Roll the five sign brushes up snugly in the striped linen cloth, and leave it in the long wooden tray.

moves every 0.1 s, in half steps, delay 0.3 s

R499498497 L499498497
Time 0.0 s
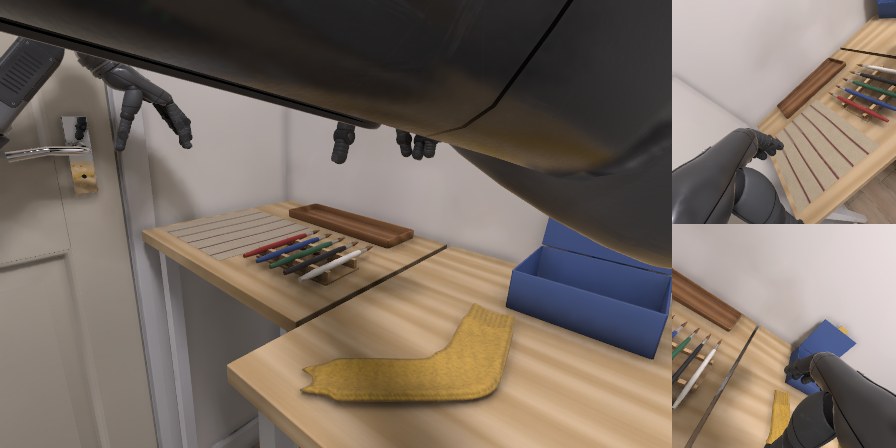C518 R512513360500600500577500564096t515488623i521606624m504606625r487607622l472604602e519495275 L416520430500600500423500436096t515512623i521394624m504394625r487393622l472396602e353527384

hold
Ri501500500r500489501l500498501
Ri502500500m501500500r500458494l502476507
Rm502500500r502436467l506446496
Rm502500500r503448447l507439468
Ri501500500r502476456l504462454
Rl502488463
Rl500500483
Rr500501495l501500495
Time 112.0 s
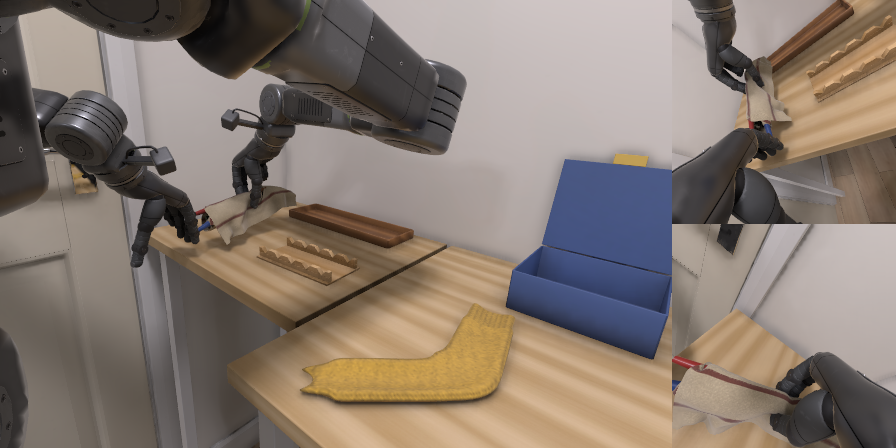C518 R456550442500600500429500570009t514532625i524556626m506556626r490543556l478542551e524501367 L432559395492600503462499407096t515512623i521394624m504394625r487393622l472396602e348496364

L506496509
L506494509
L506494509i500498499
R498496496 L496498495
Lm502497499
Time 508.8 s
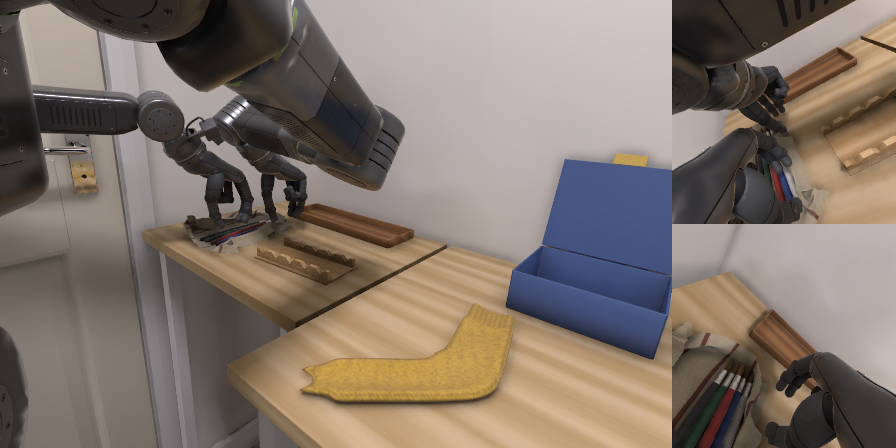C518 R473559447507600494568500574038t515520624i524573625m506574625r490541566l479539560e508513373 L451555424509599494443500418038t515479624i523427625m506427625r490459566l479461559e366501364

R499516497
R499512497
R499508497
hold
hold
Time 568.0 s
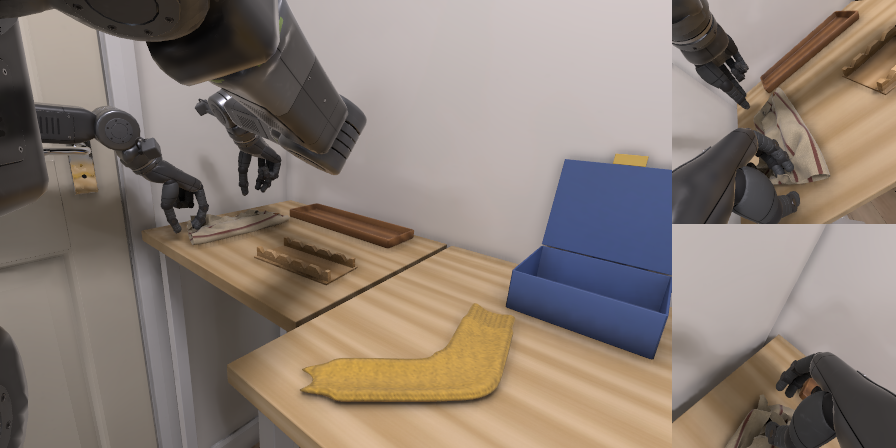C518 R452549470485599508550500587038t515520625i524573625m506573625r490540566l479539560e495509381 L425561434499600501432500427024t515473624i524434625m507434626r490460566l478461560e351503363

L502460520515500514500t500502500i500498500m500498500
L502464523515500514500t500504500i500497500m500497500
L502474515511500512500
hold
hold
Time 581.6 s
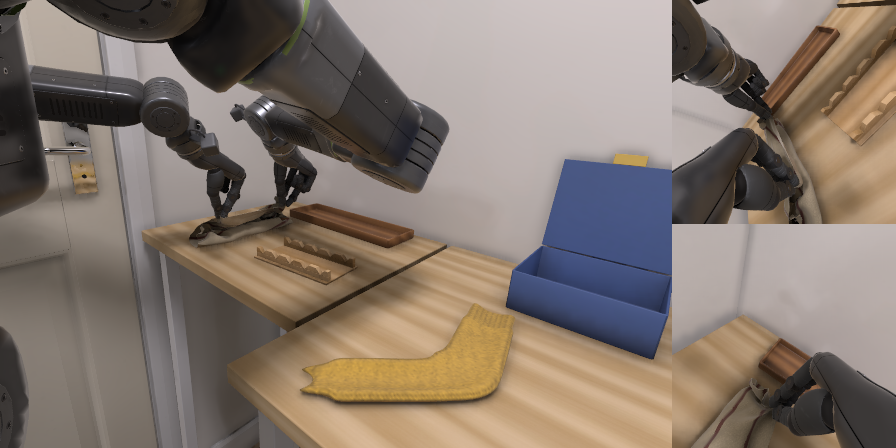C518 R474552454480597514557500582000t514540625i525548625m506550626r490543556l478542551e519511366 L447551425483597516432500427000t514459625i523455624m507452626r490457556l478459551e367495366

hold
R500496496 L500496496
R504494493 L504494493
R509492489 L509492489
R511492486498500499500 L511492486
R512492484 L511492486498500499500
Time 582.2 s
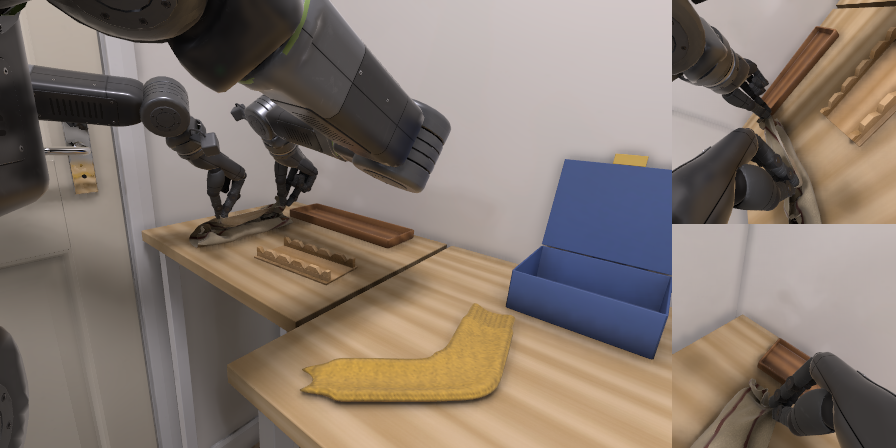C518 R474551454480597514557500582000t514540625i525548625m506550626r490543556l478542551e519511366 L447551425483597516432500427000t514459625i523455624m507452626r490457556l478459551e367495366

R512492484 L511492486
R511492486 L511492486
R511492486499500497500 L512494484
R510494488 L509494486
R506494490 L506494490
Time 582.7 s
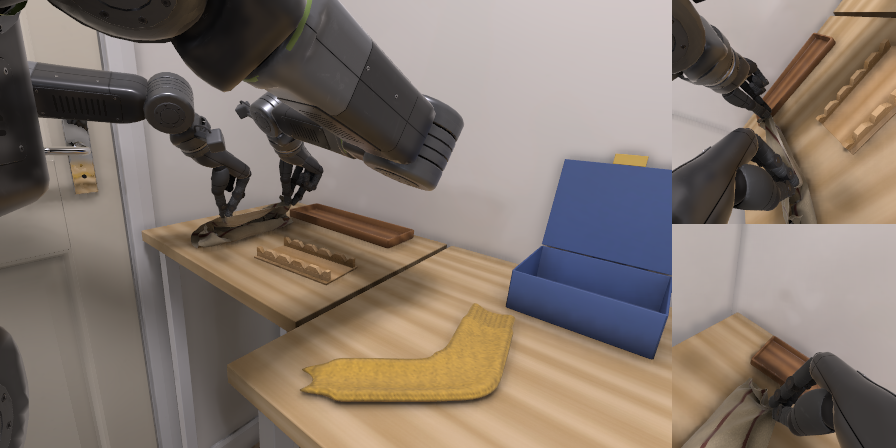C518 R477550451481597513557500582000t514540625i525548625m506550626r490543556l478542551e522510364 L450550422483597516432500427000t514459625i523455624m507452626r490457556l478459551e369495365

L502496494499500497500
L500496496
hold
hold
hold
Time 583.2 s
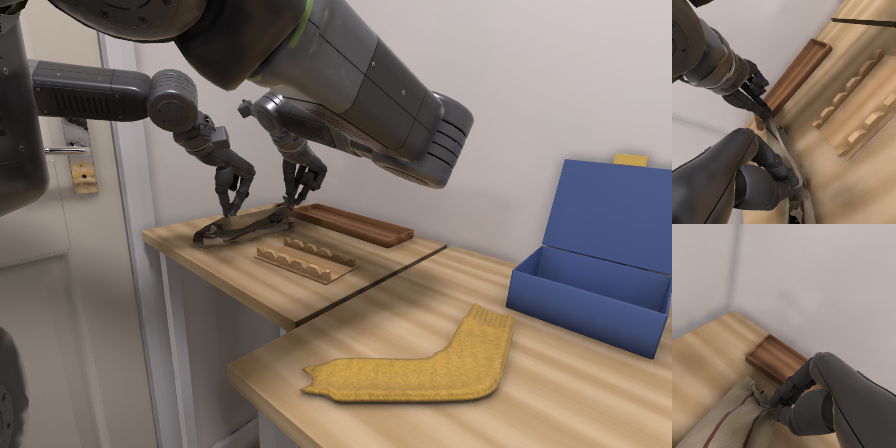C518 R479549449482597513557500582000t514540625i525548625m506550626r490543556l478542551e525509362 L452549420484597515432500427000t514459625i523455624m507452626r490457556l478459551e370495365

R499496497
hold
hold
hold
hold
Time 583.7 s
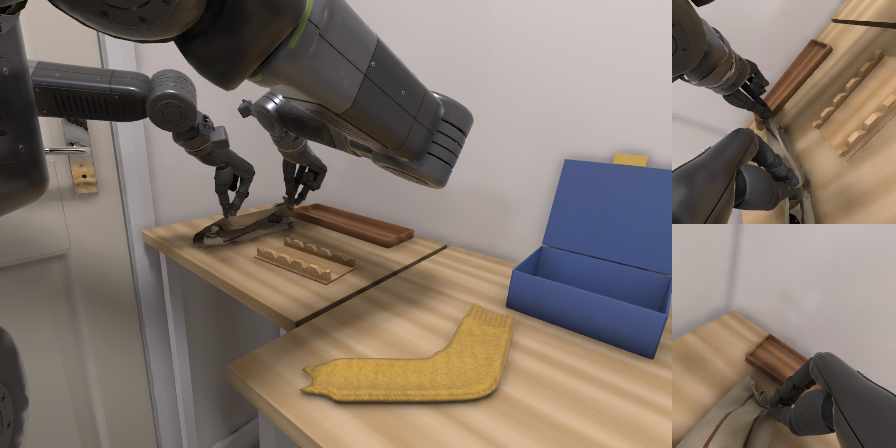C518 R479549449482597513557500582000t514540625i525548625m506550626r490543556l478542551e525509362 L452549420484598515432500427000t514459625i523455624m507452626r490457556l478459551e370495365

R493492503 L493492503
R487484509 L486486508
R478476517 L478476517
R473472521 L473472521
R468470525 L468470525e489480507
R467472526 L467474526e485478505
R466478528 L466478528
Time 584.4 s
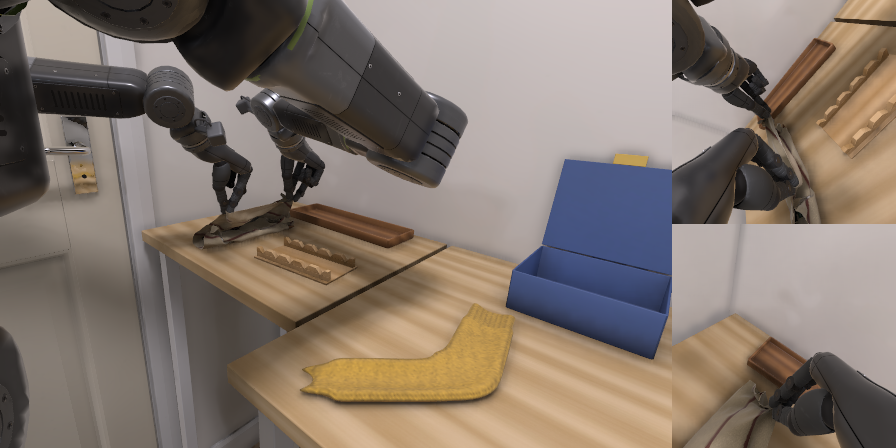C518 R477547451482597513557500582000t514540625i525548625m506550626r490543556l478542551e523509364 L450547422484598515432500427000t514459625i523455624m507452626r490457556l478459551e368494366

R466484528498500499500 L465484530
R465488530 L462488530498500499500
R462490530499500497500 L462492530
R462498530e460492529 L462498530499500497500
R463504529499500497500e460494527 L463504529499500497500
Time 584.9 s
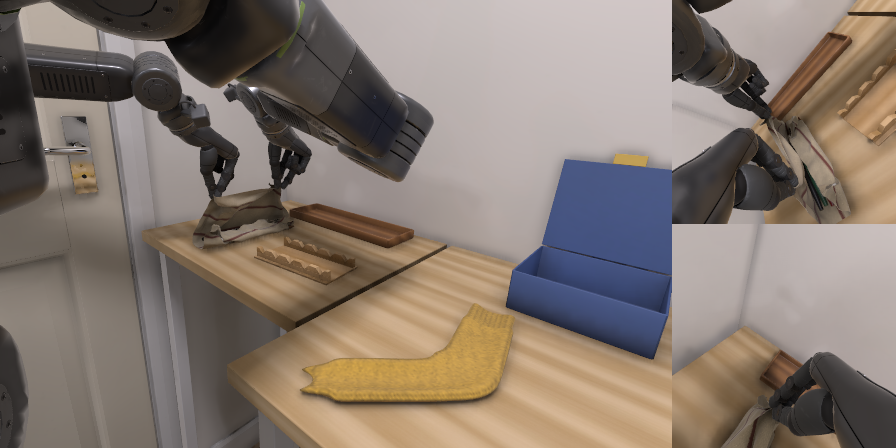C518 R470542458482598512557500582000t514540625i525548625m506550626r490543556l478542551e514509371 L443542429484598515432500427000t514459625i523455624m507452626r490457556l478459551e364490367

R465508530 L466510528
R465510530 L465512530498500499500
R466514528501500498500 L466516528
R467516526 L466518528
R471520524501500498500 L471522524
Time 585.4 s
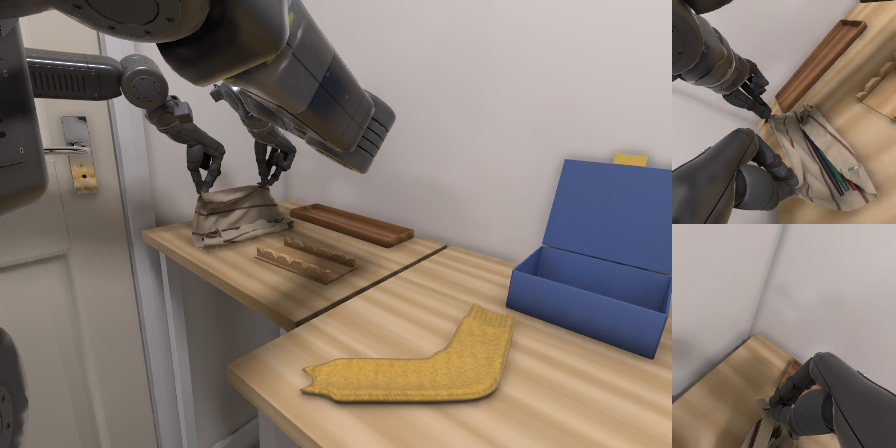C518 R461543466483598511557501582000t514540625i525548625m506550626r490543556l478542551e503508378 L434542437486598514432501427000t514459625i523455624m507452626r490457556l478459551e360491367

R474526522 L473526521
R477528518 L475528517501500498500
R477530518 L476528516
R478528517 L478528517
R480528513 L482530514
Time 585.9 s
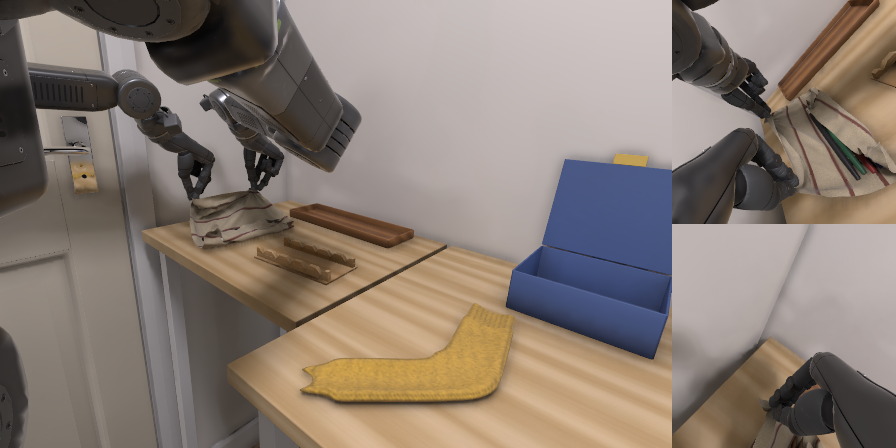C518 R454548473484598511557500582000t514540625i525548625m506550626r490543556l478542551e493508382 L427548444486598513432500427000t514459625i523455624m507452626r490457556l478459551e360494366

R485528509 L485530512
R489528507 L489528507
R490522505 L492522502
R493516503500500500500 L493516500
R496508500
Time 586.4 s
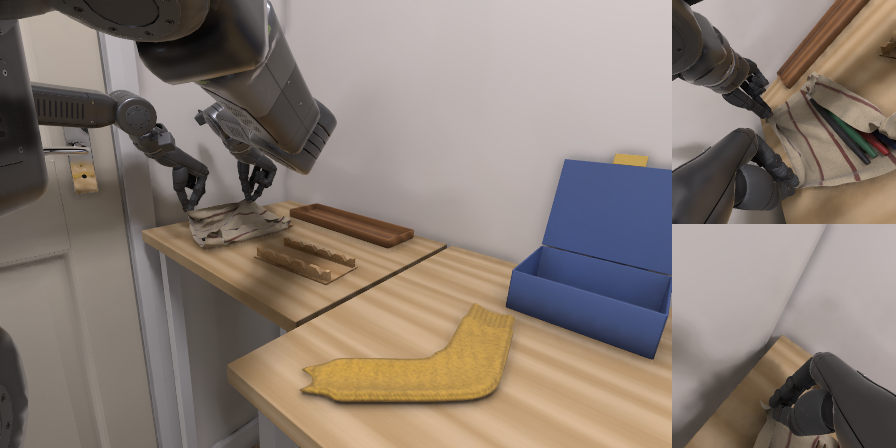C518 R449556477484598511557500582000t514540625i525548625m506550626r490543556l478542551e485510384 L422556449486598513432500427000t514459625i523455624m507452626r490457556l478459551e362498365

hold
hold
R499496497
L497498498
hold
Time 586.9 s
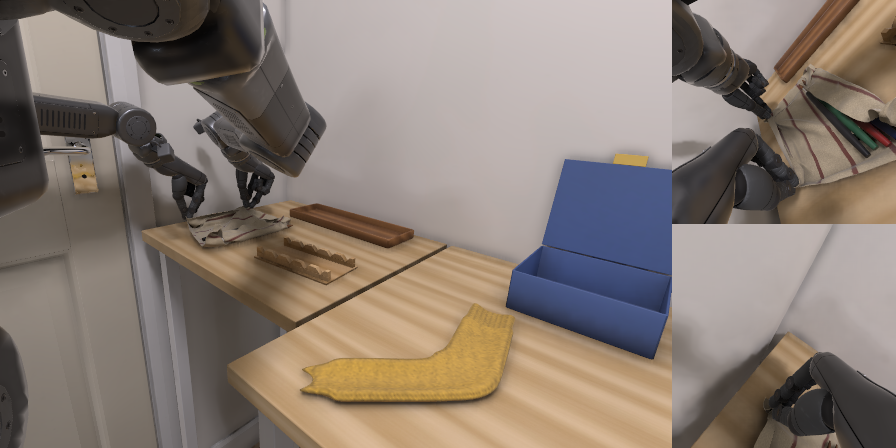C518 R448560479484598511557500582000t514540625i525548625m506550626r490543556l478542551e482510384 L421560449486598513432501427000t514459625i523455624m507452626r490457556l478459551e363500365

hold
hold
R505502492499500497500
R512506484496500495500
R517512480495500492500
R516510482
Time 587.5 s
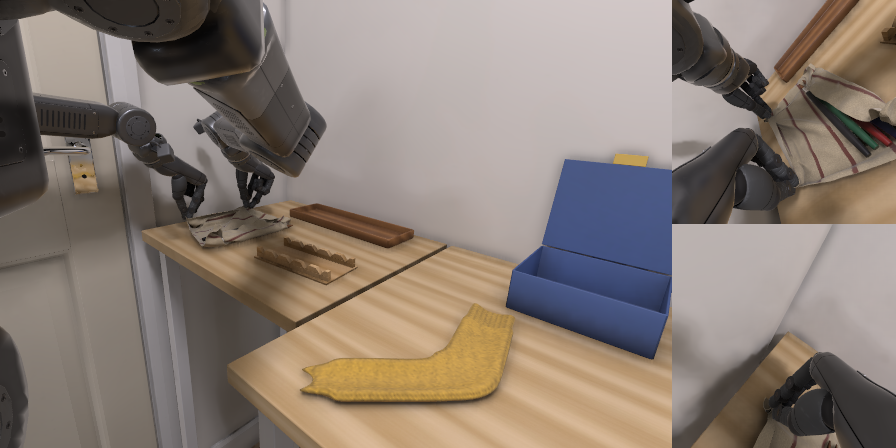C518 R448560479484598511557500582000t514540625i525548625m506550626r490543556l478542551e482510384 L421560450486598513432501427000t514459625i523455624m507452626r490457556l478459551e363500365

R509506486498500496500t502513495i498496498m499495496r500499502l500499501
Rt501504498i500505501m500501498r500498506l501499503
Rt501498499i500507500m500505499l501498507
Rt501497500i500509501m500505500l500498504
Ri500510500m500505500r500500502l500499502
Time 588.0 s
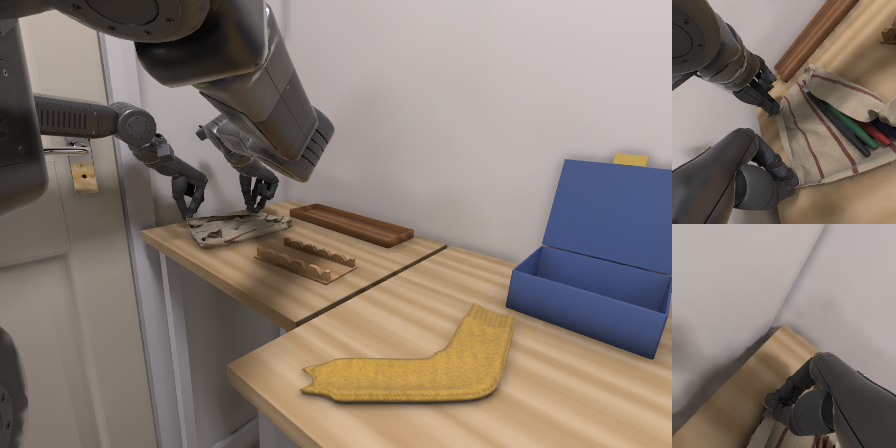C518 R451563475488599508557500582000t514540625i525548625m506550626r490542556l478542551e485512383 L421560450486598513432501427000t514459625i523455624m507452626r490457556l478459551e363500365

Rt500497500i499505499r500500502l500500502
Rt500496500i499503499m500504500
Ri500501500r500500502
Rr500500502l501500501
Rt500497500i500503500m500503500
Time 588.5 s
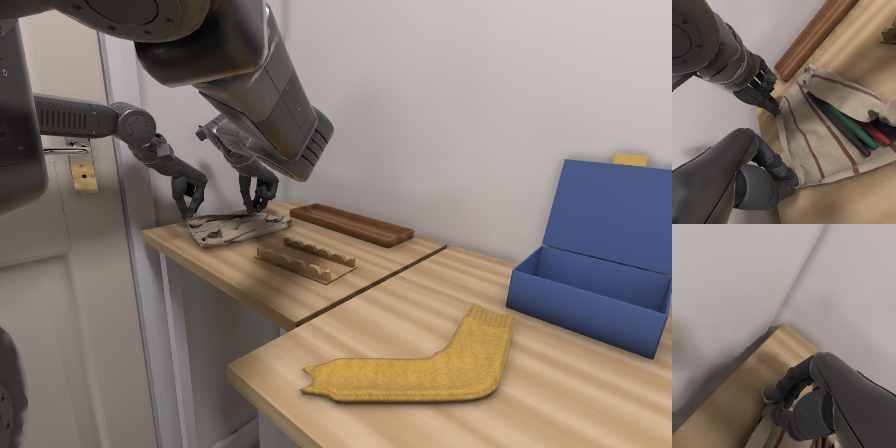C518 R451563475488599508557500582006t515537624i524559626m506557625r490541563l478540557e484512383 L421560450486598513432501427000t514459625i523455624m507452626r490457556l478459551e363500365

R499498497t500496500i500503500m500504500r500500502
Rl500499501
hold
Rt500497500i500502500m500502500
Rt500496500i500504500m500503500
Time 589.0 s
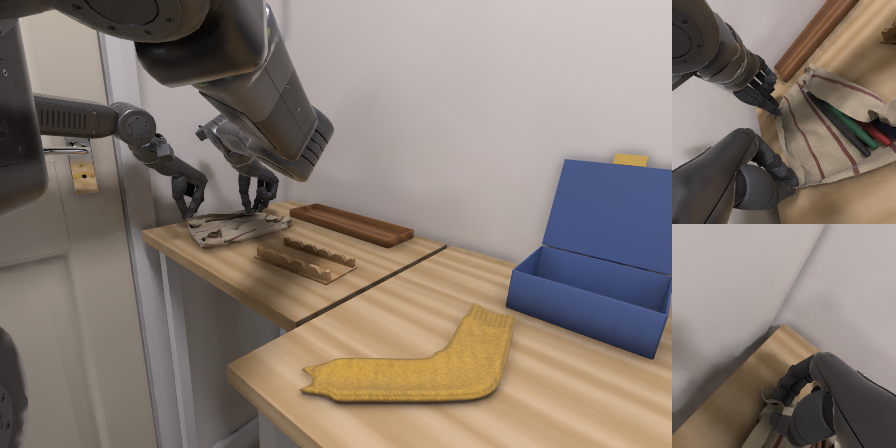C518 R451563475488599508557500582015t515532624i524562625m506562625r490541566l479540559e484512383 L421560450486598513432501427000t514459625i523455624m507452626r490457556l478459551e363500365

Rm500503500
hold
R499496497t500498500i500502500m500502500
R499494497t500497500i500503500m500504500
R499490497i500502500m500503500
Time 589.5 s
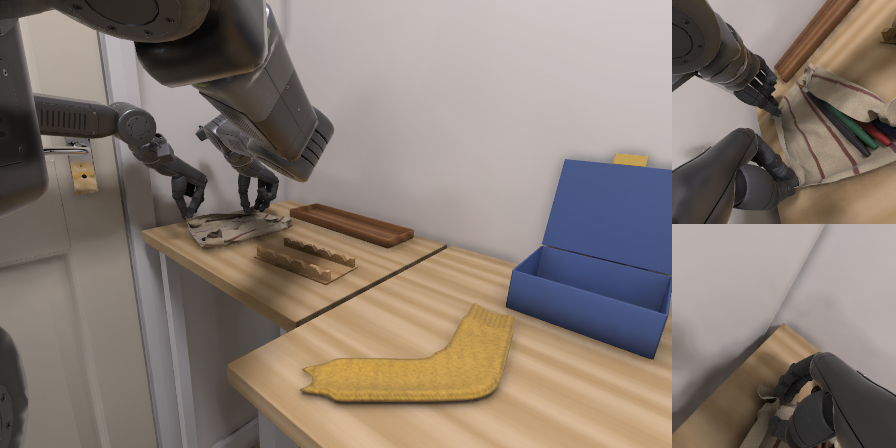C518 R451563475488599508557500582024t515527624i524566625m506566625r490540566l478539560e484512383 L421560450486598513432501427000t514459625i523455624m507452626r490457556l478459551e363500365

R499478497t500495500i500505500m500505500
R500466496500498500500t501498500i500502500m500502500
R503458492500494500500t501495500i500505500m500505500e519482503
R505458484500484500500t500498500i500502500m500502500
R509462470500466500500t500493500i500507500m500506500
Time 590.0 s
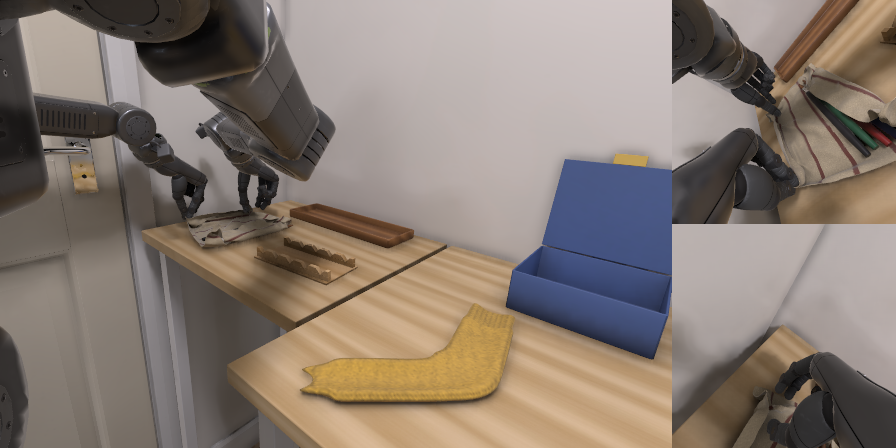C518 R451560475488599508557500582033t514523624i524571625m506571625r490540566l478539560e485512383 L421560450486598513432501427000t514459625i523455624m507452626r490457556l478459551e363500365

R515472457500446500500t500498500i500502500m500502500
R519476448500430500500t500493500i500507500m500506500
R519478443500424500500t500498500i500501500m500502500
R515484439501422498500t500493500i500507500m500507500
R509492437502422497500t500498500i500501500m500502500e573484463
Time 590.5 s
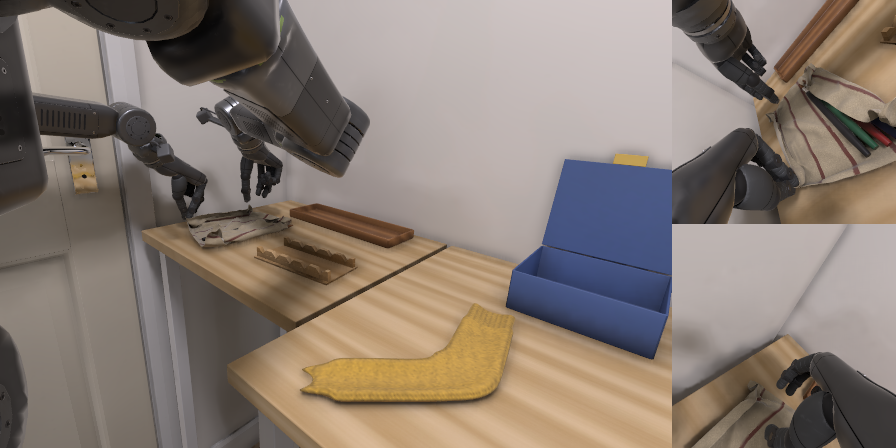C518 R454552469487599505534500594044t515518624i524576625m506576625r490540566l478539560e497510380 L421560450486598513432501427000t514459625i523455624m507452626r490457556l478459551e363500365

R500506436504422493500t500493500i500507500m500506500
R494516437506422490500t500498500i500502500m500501500
R488524436507422488500t500493500i500507500m500507500 L499496497
R487524438507426488500t500498500i500501500m500502500
R488520448506442490500t500495500i500505500m500505500
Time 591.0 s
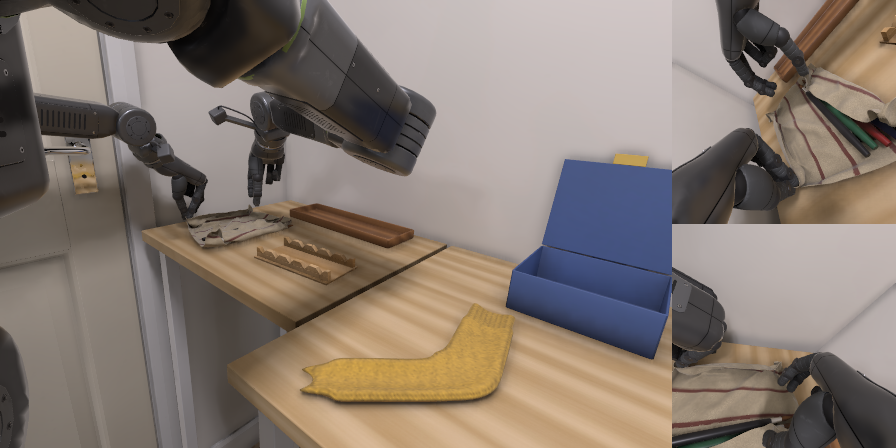C518 R457551454490600499470498595058t515511624i524583626m506583625r490540566l478539560e516507371 L421560449486598513432501427000t514459625i523455624m507452626r490457556l478459551e363500365

R493514462504458493500
hold
R498500492
R499498497500498500500
hold
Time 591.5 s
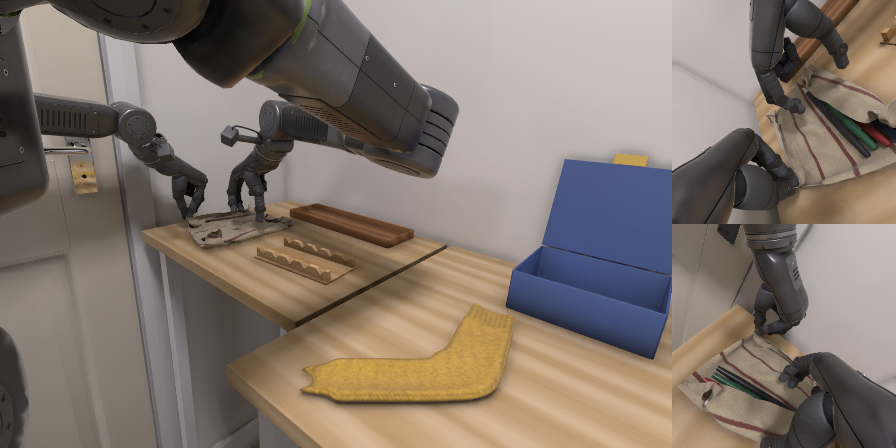C518 R455556443499600501428498569069t515505624i524589626m506589625r490540566l478539560e522507366 L421560449486598513432501427000t514459625i523455624m507452626r490457556l478459551e363500365

hold
hold
R499504497
R499512497
R498522496502500501500
R497528498503500502500
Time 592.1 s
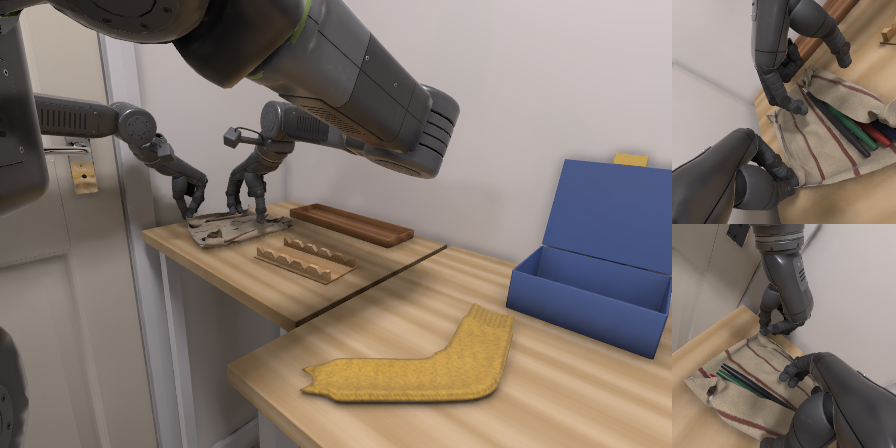C518 R455557442499600501426498568070t515505624i524590626m506589625r490540566l478539560e522507366 L421560449486598513432501427000t514459625i523455624m507452626r490457556l478459551e363500365

R498530496
R499526497
R499518497502500501500
R498512499t500502500i500498500m500498500
Rt500504500i500499500r500500499
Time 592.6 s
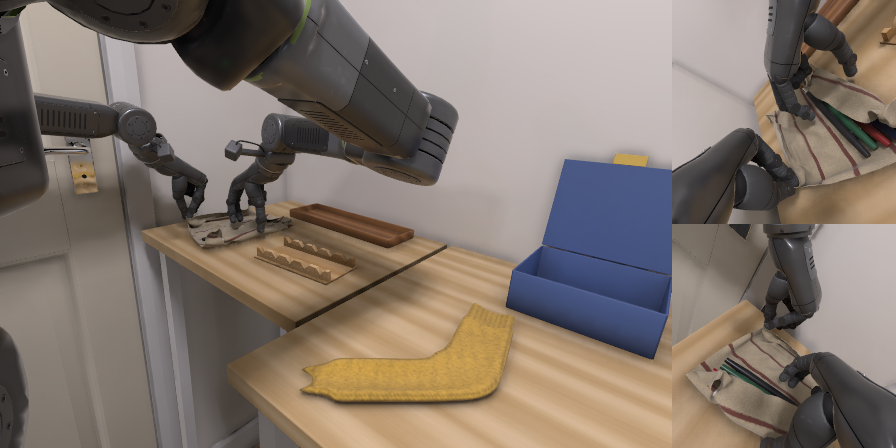C518 R455562442498600502427497568070t515505624i524590626m506589625r490540566l478539560e522510365 L421560449486598513432501427000t514459625i523455624m507452626r490457556l478459551e363500365

Rt500506500i499498500m500497500r500500497l501501498
Rt500507500i499498500l501500497
R496500500m500498500r500500497l501500497
R496498500t501506500i500497500m500497500r500500497l500500497
R496498500498500499500r500500497
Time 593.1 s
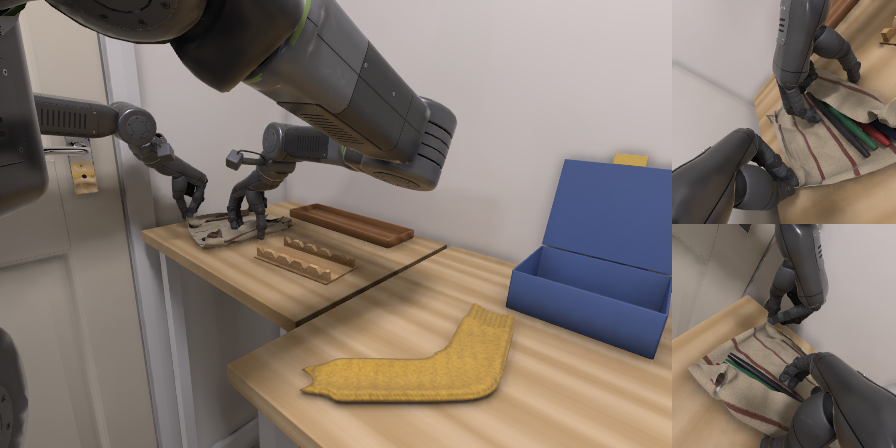C518 R455565442497600503427496568067t515506624i524588626m506587625r490540565l479539559e521511364 L421560449486598514432501427000t514459625i523455624m507452626r490457556l478459551e363500365

R496496500496500495500t501506500i500497500m500497500l500501498
R494494501493500493500t500505500i500497500m500497500r500501498
R494492501492500490500t500505500i500496500m500496500l500501499
R494492501492500490500t500498500i501498500m500498500r500500506l500499505
R494492501492500490500r500499506
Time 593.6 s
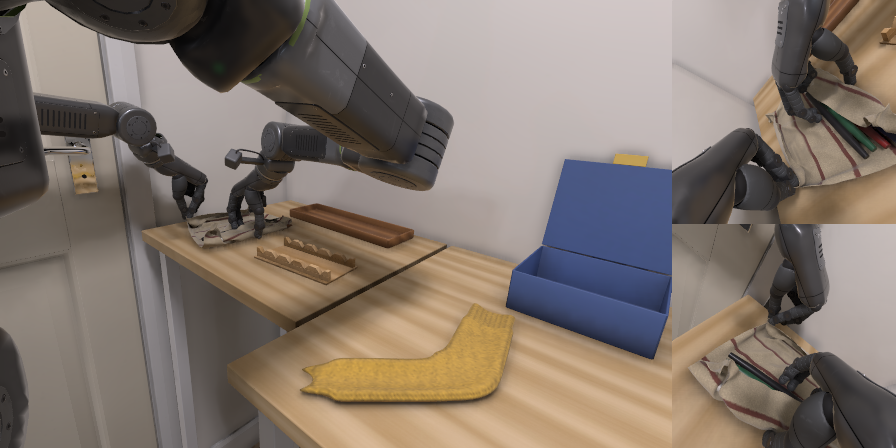C518 R454565443498600501426498568057t515513624i523585626m506584625r490540561l479539555e520511365 L421560449486598513432501427000t514459625i523455624m507452626r490457556l478459551e363500365

R497494501492502490500t500498500i500499500m500499500
R494494501492500490500
R494494501492500490500t500502500i500497500m500498500
R494494501491500492500t500504500i500498500
R494494501493500493500t500506500i500498500m500498500r500500497l501501498
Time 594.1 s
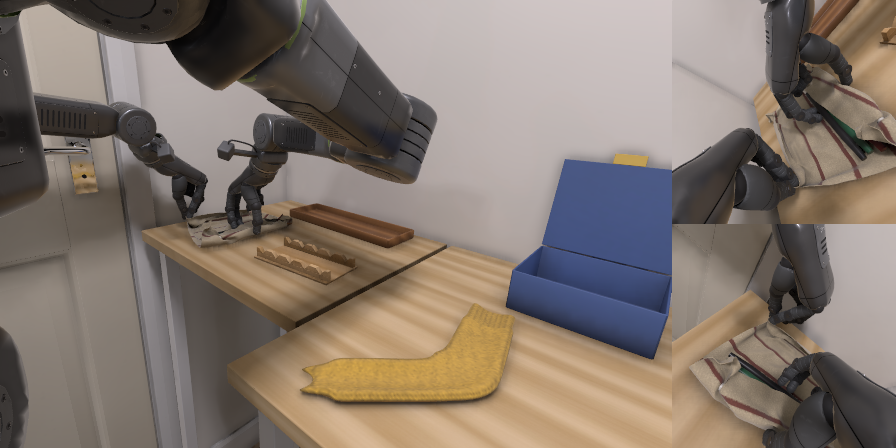C518 R454564443506600494427508568054t515513624i524582626m506581625r490540566l478539559e516510369 L421560450486598513432501427000t514459625i523455624m507452626r490457556l478459551e363500365

R494496501494500494500t500506500i500497500m500497500
R494496501495500492500t500506499m500497499r500500497l501500497
Rt500506499m500497499r500500497l500500498
Ri500497499m500497499l500500498
Rt501506500m500497500r500501498l500501498
